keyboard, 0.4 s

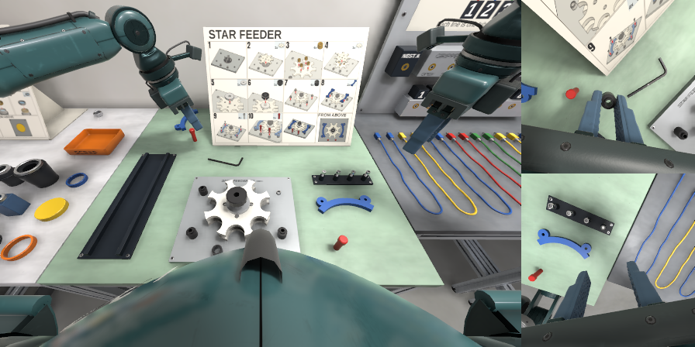R 289 209 265, -1 100 1, 82 0 58, 49. L -170 274 419, 24 96 14, 48 1 -88, 18. Base. Head 0 49. Camera 371, 0 75 66, 100 0 0

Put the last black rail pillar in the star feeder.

L> d79 s69 e4 x9
